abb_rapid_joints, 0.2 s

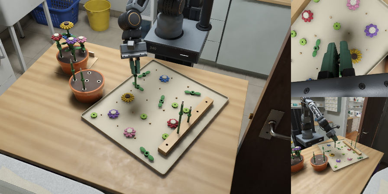R joints 6 19 103 43 34 112, 597 17 181, 52 33 -79, 52 -85 0, 7. Torso joints 509. Base. Camera 1383 331 898, -66 -23 -71, -34 94 2
MoveAbsJ [5.8,19.2,102.9,42.6,33.8,111.7], vmax, fine, tool0;
g_MoveTo 6.7;
Set_torso [509.3];
Set_base [0.0,0.0,0.0];

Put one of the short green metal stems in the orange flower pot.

MoveAbsJ [11.3,19.2,101.8,41.4,33.9,113.1], vmax, fine, tool0;
g_MoveTo 0.0;
